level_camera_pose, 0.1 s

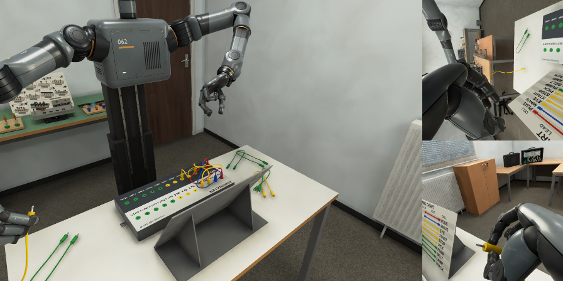R -382 421 408, 41 70 58, 85 -7 -51, 1, tips 16 33 107, 25 56 109, 6 45 65, -13 42 57. L 19 322 841, 18 67 -72, 97 0 24, 24, tips 17 -27 124, 25 -67 124, 6 -67 125, -13 -40 67. Base. Camera 763, 1 46 89, 100 -2 0
R404605352541570558585493449001t500500500i500500500m500500500r500500500 L505581460518567428597500524024t500500500i500500500m500500500r500500500 B500500500

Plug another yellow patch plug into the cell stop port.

R406600353546562563585489449000t501503499i500497499 L502585460518568428597500524024t500500501
